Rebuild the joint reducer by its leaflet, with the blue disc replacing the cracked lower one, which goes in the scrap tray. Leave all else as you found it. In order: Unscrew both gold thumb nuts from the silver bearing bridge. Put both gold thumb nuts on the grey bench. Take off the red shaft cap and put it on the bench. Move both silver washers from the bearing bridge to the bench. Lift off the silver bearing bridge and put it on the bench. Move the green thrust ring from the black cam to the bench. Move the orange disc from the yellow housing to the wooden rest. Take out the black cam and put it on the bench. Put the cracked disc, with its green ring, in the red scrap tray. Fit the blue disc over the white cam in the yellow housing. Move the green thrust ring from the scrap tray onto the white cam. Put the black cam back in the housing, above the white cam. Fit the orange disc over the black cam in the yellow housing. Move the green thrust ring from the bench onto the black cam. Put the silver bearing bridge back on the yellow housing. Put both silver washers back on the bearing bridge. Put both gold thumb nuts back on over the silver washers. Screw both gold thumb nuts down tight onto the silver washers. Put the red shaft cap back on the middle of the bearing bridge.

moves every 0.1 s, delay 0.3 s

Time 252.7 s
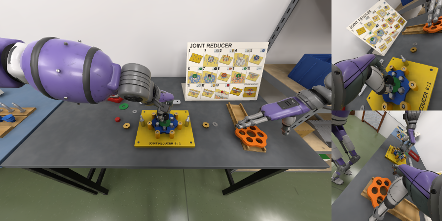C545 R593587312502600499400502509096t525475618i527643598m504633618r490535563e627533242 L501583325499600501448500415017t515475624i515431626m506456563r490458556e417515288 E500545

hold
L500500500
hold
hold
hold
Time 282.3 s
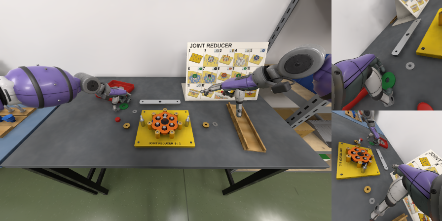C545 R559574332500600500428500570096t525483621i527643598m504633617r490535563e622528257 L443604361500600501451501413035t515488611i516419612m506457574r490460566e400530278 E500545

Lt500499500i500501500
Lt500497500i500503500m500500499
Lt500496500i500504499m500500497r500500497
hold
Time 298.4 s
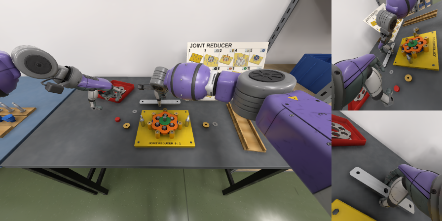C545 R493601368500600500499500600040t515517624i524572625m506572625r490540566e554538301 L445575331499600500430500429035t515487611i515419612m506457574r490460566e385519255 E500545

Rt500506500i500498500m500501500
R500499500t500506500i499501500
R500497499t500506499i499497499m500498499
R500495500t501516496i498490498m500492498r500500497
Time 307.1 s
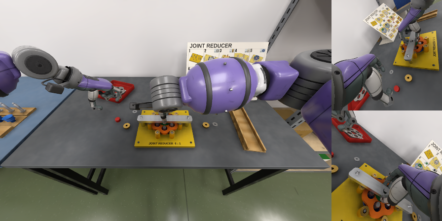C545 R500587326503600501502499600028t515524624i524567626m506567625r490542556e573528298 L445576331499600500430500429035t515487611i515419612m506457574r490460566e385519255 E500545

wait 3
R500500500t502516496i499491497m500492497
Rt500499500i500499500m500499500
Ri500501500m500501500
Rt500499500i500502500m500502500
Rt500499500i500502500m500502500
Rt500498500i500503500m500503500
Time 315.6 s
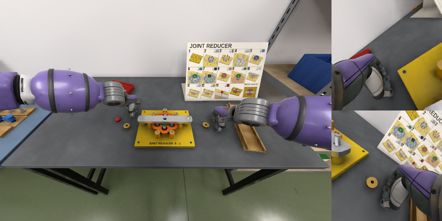C545 R560606331500600500499500600009t517528607i518562608m506544574r490540566e618536262 L460606352500600500501500400009t517471607i518437608m506457574r490460566e406527283 E500545

Rm500500497r500500497 Lm500500497r500500497
Rm500500497r500500497 Lm500500497r500500497
Lm500500497
Rm500500497r500500497 Lm500500497r500500497
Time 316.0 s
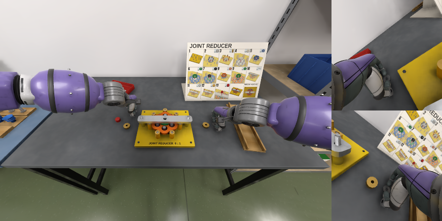C545 R560606331500600500499500600009t517529607i518563608m506544571r490540562e619536262 L460606351500600500501500400009t518471607i518437607m506456571r490460563e406527283 E500545

hold
Rm500500497r500501497 Lm500500497r500499497
hold
Rm500500497r500501498 Lm500500497r500499498
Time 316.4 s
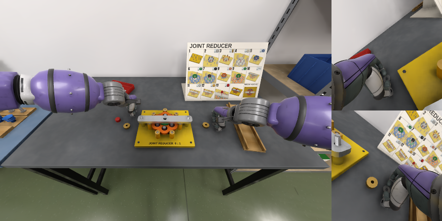C545 R560606331500600500499500600009t517529607i518562608m506544567r490540559e618536262 L460606351500600500501500400009t518471607i518437607m506456567r490460559e406527283 E500545

R500500500 L500500500
R500499500 L500499500
R500497500m500501499r500502499 L500498500m500499499r500499499
R500495500 L499496500
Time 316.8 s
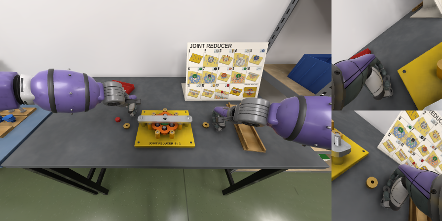C545 R560606331500600500499500600009t517529607i518562608m506544564r490541557e619536262 L460606351500600500501500400009t518471607i518437608m506456564r490458557e406527283 E500545

R500495500 L499495500
R500494500 L500493500
R500488500 L501488500e501490500
R500482500 L501482500
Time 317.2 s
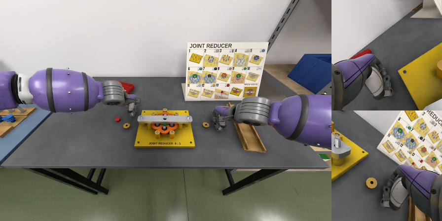C545 R560604331500600500499500600010t517529607i518562608m506545563r490543555e619536262 L459605351500600500501500400009t518471607i518437608m506455563r490458556e406526282 E500545

R501482500 L500482500
R501486500 L499486500
R500492500 L499492501
hold
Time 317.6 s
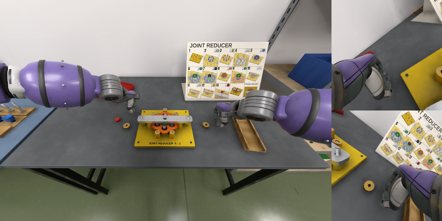C545 R560597331500600500499500600010t517529607i518562608m506545563r490543555e619533261 L459597351500600500502500400010t518471607i518437608m506455563r490458556e405522282 E500545

hold
L501500500
Lt499496497r500499500
hold
hold
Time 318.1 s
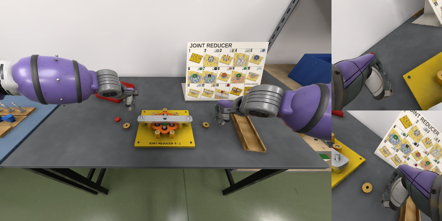C545 R560596331500600500499500600010t517529607i518562608m506545563r490543555e620533260 L459596351500600500502500400010t518471607i518437608m506455563r490458556e405521281 E500545

R496497500 L502495497
R491492500 L505488492
R483485499 L510478482t499498499i501504499
R474481497e490490517 L515471474t499499499m500500502r500501502e498482494
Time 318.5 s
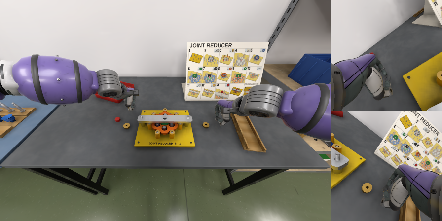C545 R560596331500600500499500600010t517529607i518562608m506545563r490543555e620533261 L460596351500600500501500400009t518470606i518437608m506455563r490457556e405521281 E500545

R464477496e485489524 L520472466m500500503r500502503
R457477495e479489530 L523479462
R455483494e475492532 L523491463i500505498
R456490494e473493531 L520502466500501501500t499498499
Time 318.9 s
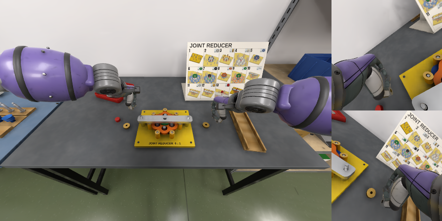C545 R549587330500600501499499600010t517529607i518562608m506545563r490543555e615530268 L466585341500600500501500400009t517470607i518437608m506455565r490458558e404514279 E500545

R463498495e475497526 L513506477t500497498m500500499r500499499
R471504497e480501520 L507507488499500500500
R482507498499500501500e487503512 L503505496t500499498i501503498
R491506499 L501502499m500500501r500500501
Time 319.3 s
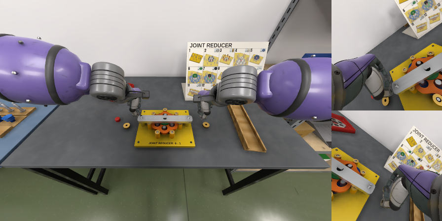C545 R533582327500600500499500600009t517529607i518562608m506545563r490543555e604527281 L474583328500600501501501400009t517471607i518437608m506455566r490459559e406512280 E500545

Lt499499499i501504498m500501502r500501502
R499501500
hold
hold
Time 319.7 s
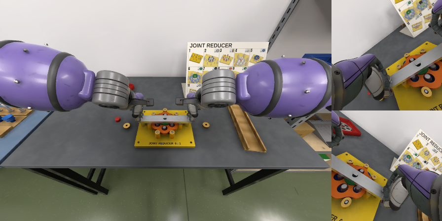C545 R526585326500600499499501600009t517529607i518562608m506545563r490543555e600528284 L475585326500600500501500400009t517471606i518437608m506456566r490458559e406513280 E500545

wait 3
L500501500
R499500499 L501502500
L501502500
R499500500
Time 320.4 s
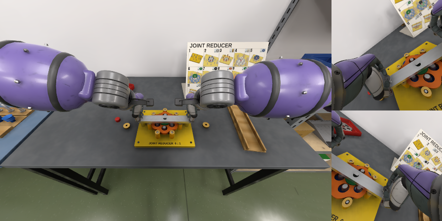C545 R526585327500600500499500600009t517529607i518562608m506545563r490543555e600528284 L475585326500600500501500400009t517471607i518437608m506456567r490459560e406513280 E500545

hold
hold
hold
hold
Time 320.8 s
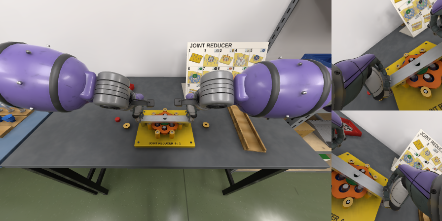C545 R525585326500600500499500600009t517529607i518562608m506545563r490543555e600528284 L476585326500600500501500400009t517471607i518437608m506456567r490459560e406513281 E500545

hold
L500501499
R499501500
hold
R500502499 L500501500
R500502499 L500502500
L500503500
R500502500
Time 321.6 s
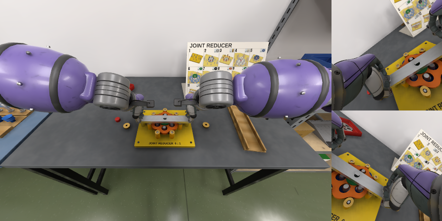C545 R525585326500600500499500600009t517529607i518562608m506545563r490543555e599528284 L476586326500600500501500400009t517471607i518437608m506456567r490459560e406513281 E500545

L500502500
R500502500
hold
hold
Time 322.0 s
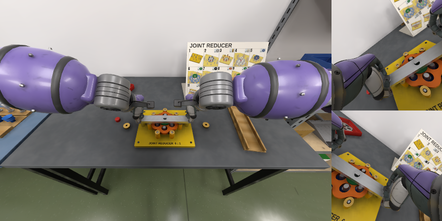C545 R525585326499600500499500600009t517529607i518562608m506545563r490543555e599528284 L476587326500600500501500400009t517471607i518437608m506456567r490459560e407514281 E500545

hold
hold
hold
R501500500 L500501500
hold
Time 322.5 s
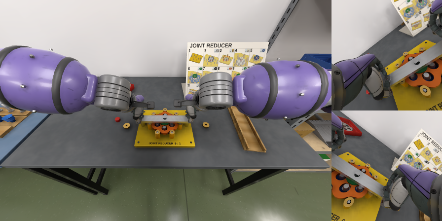C545 R525586326499600500499500600010t517529607i518562608m506545563r490543555e599528284 L476587326500600500501500400009t517471607i518437608m506456567r490459560e407514281 E500545

L500501500
L500501500
R500501500
L500502500
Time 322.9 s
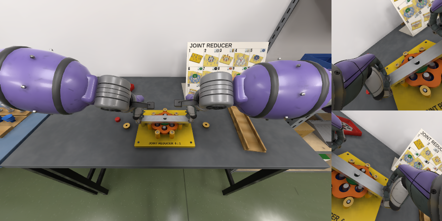C545 R525585326500600500499500600009t517529607i518562608m506545563r490543555e600528284 L476587326500600500501500400009t517471607i518437608m506456567r490459560e407514281 E500545

R500502500
hold
R500502499 L500501501
hold
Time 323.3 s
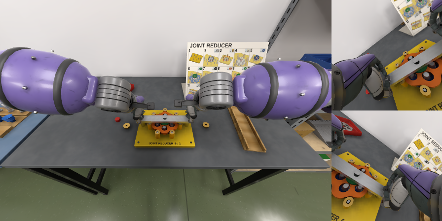C545 R525586326500600500499500600009t517529607i518562608m506545563r490543555e600528284 L476588326500600500501500400009t517471607i518437608m506456567r490459560e407515281 E500545

R500501500
hold
hold
Lt501499499m500500501r500500501
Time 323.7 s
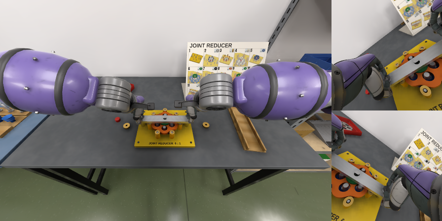C545 R525586326499600500499500600009t517529607i518562609m506545563r490543555e600529284 L475588326500600500501500400009t517471607i518437608m506456567r490459560e407515281 E500545

hold
hold
R500501500 L500501499
R500502500
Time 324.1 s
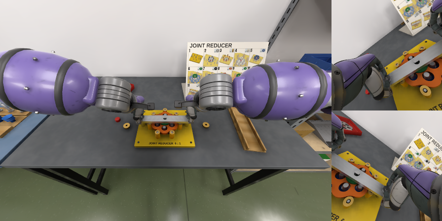C545 R525586326500600500499500600009t517529607i518562609m506545563r490543555e600529284 L476588326500600500501500400009t518471607i518437608m506456568r490459560e407515281 E500545

R500504499 L500501499
R500504499 L500501499
R500503499 L500502499
R500503499
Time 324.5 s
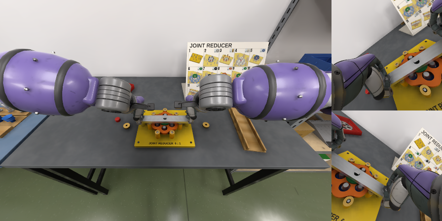C545 R525587326500600500499500600009t517529607i518563609m506545563r490543555e600529284 L475588326500600500501500400009t518471607i518437608m506456568r490459561e407515281 E500545

R500503499 L500501500
R499503499 L500501500
Lt499498499m500500499r500500499
hold
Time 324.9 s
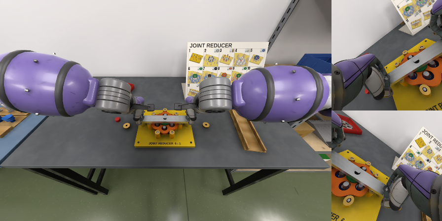C545 R525588326499600500499500600009t517529607i518563609m506545563r490543555e600530284 L475589326500600500501500400009t518471607i518437608m506456568r490459561e407515281 E500545

R500500499
hold
Lt500499499
hold
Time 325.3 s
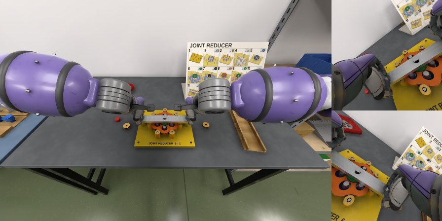C545 R525589326499600500499500600009t517529607i518563609m506545563r490543555e600530284 L475589326500600500501500400009t517471607i518437608m506456567r490459560e407515281 E500545

Rt500503499i501495497 Li500503499
R499500499t500501499i500498499 L500500499t500500499i500501500
Rt500499500i500501500 Lt500501500i500499500
Rt500498500i500501500 Lt500502500i500499500
Rt500497500i500502500 Lt500503501i500498500
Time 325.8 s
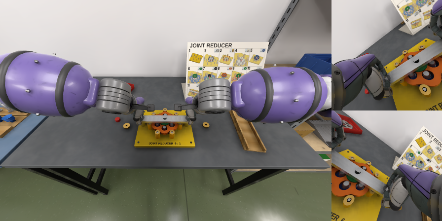C545 R525589326500600500499500600009t517530607i518563609m506545563r490543555e600530284 L475589325500600500501500400009t518471607i518437608m506456567r490459560e407515281 E500545

Rt500497500i500503500 Lt500503500i500497500
Rt500496500i500505500m500500502r500499502 Lt499503500i499495500m500500502r500500501
Rt500498500i499504499m500499506r500499505 Lm500500504r500501504
Rr500499505 Lm500500505r500501505
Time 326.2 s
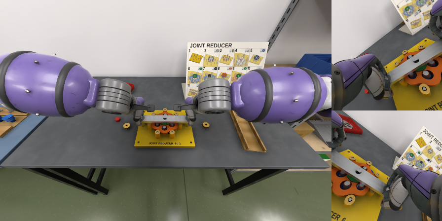C545 R525589326500600500499500600014t517526607i518566609m506545563r490543556e599530284 L475589325500600500501500400014t518474607i518434608m506456567r490459560e407515281 E500545

Ri500500499m500500506r500499505 Lm500500505r500501504
Rm500500506r500499505 Lt500499500
Rr500499504 Lr500500501
R500499501m500500503r500499503 Lr500500501
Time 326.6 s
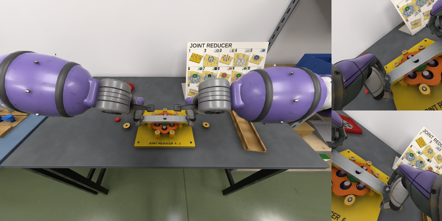C545 R525589326500600500499500600017t517525607i517569608m506544569r490542561e599530284 L475589325500600500501500400017t517475607i517431608m506457572r490460564e407515281 E500545

Rr500499502
L500499501m500500501
R500499500 L500498500
R500497499 L500496500
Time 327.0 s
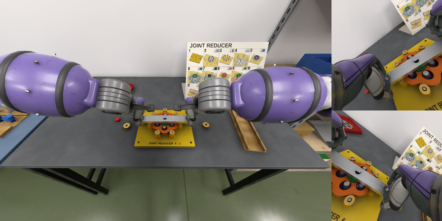C545 R525589326500600500499500600016t517525607i517569608m506544574r490540565e599530284 L475589325500600500501500400016t517474607i517431608m506457574r490460566e407515281 E500545

R500494499 L500494500
R500490500 L500491500
R500483501 L500484499
R500478500 L500477499
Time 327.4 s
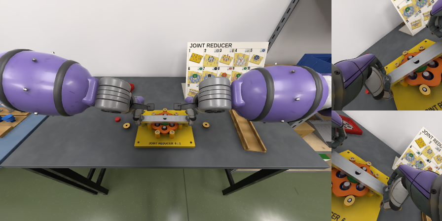C545 R525587326499600500499500600016t517525607i517569608m506544574r490540566e600529284 L475588326500600500501500400016t517474607i517431608m506457574r490460566e406515281 E500545

R500478500e500485499 L500476500e498485494
R500481500 L500481500
R500489501 L500489500
hold
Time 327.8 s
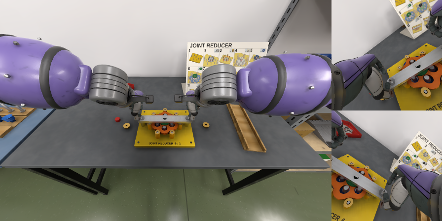C545 R525579326499600500499500600016t517525607i517569608m506544574r490540566e600525284 L475579325500600500501500400016t517474607i517431608m506457575r490460566e406510279 E500545

hold
hold
hold
hold
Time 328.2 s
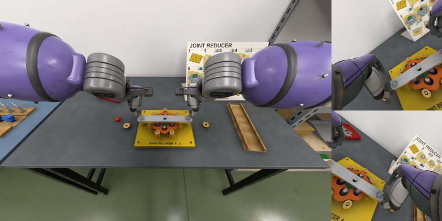C545 R525577326500600500499500600016t517525607i517569608m506544574r490540566e600523284 L475576325500600500501500400016t517474607i517431608m506457575r490460566e405509278 E500545

hold
Lt500501501i500499502
Lt501506508i500492510m499499511
Lt502520516i501478516m498488532
Lt501531515i505469513m499461547
Lt499530508i506477506m501441538
Li506489501m502453519
Lt497508499i503495499m502471502
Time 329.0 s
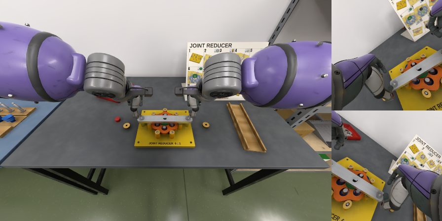C545 R525577326500600500499500600016t517525607i517569608m506544574r490540566e600523284 L475576325500600500501500400051t518493622i518408625m505445607r490460566e405509278 E500545

Lt498503499
Lm500495499
hold
Rt501498504i499504506m500500505
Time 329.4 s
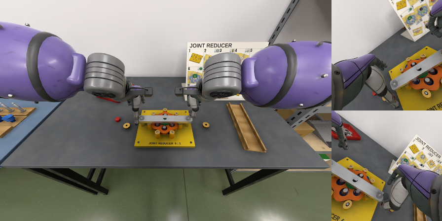C545 R525577326500600500499500600016t517525607i517569608m506544574r490540566e600523284 L475576325500600500501500400096t515512623i523396625m507395625r490460566e405509278 E500545

Rt501489513i500515515m499505523
Rt502475517i501529516m498523542
Rt500468512i506530510m498554544
Rt499475504i506520502m499552529
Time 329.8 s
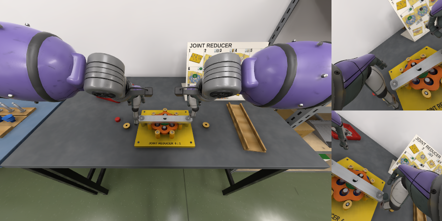C545 R525577326500600500499500600022t518522612i516574615m507544582r490540566e600523284 L475576325500600500501500400096t515512623i523395625m507394625r490460566e405509278 E500545

Rt497488499i505509499m503540508
Rt497495499m502518500
hold
Ri501500500
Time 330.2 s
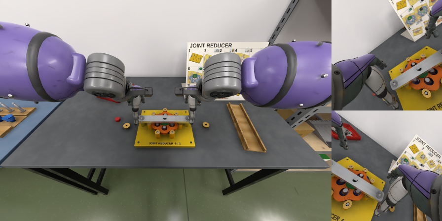C545 R525577326500600500499500600096t517490624i522605624m505599626r490540566e600523284 L475576325500600500501500400096t515512623i523395625m507394625r490460566e405509278 E500545

Rt500502501m501500500 Lt500498501i500501500m500501500
R503499500501499500500t500508501i500494501m500494499 L497500501500502500500t500488502i500507501m500506500
R509499500501496500500t500513501i500488501m500488499 L492500501500505500500t500483501i500511500m500512500
R518501501500492500500t500513501i500488501m500488500 L483501501500509500500i500508499m500512500
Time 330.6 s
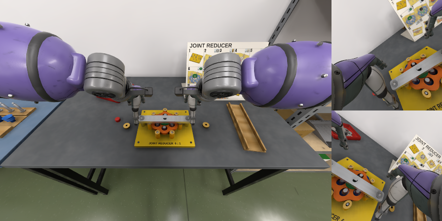C545 R525577326500600500499500600096t515489623i524606624m506606626r490540566e600523284 L475576325500600500501500400096t515512623i523398625m507394625r490460566e405509278 E500545

R527503501500488499500t500512500i500488500m500487500 L474503501500514500500t500490499m500512500
R533509501500485499500t500512500i500488500m500487500 L470508501500518500500t500494500i501506499m500512500
R535517500500484500500t500511500i500489500m500488500 L471515501500518500500t500492500i501511500m500512500e474513472
R532523501500486500500t500505500i500496500m500495500 L475522501500514500500t500495500i500501500m499500500
